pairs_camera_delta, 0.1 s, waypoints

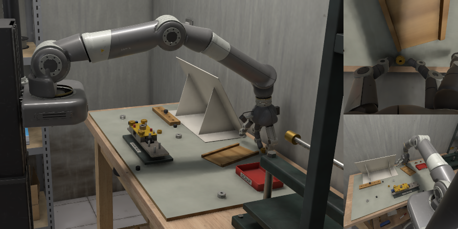R 354 123 1768, 9 93 37, -35 -32 88, 37, tips 0 -31 176, 30 125 157, 0 29 178, -30 122 159. Base. Camera 707, 3 -95 -32

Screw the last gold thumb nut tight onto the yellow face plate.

position x=+0 y=+1 z=+0 grip=+1 thumb thumb_x=+0 thumb_y=+0 thumb_z=+0 index index_x=+0 index_y=+0 index_z=+0 middle middle_x=+0 middle_y=+0 middle_z=+0 ring ring_x=+0 ring_y=+3 ring_z=-3 | base forward=+0 left=+0 turn_left=+0.0
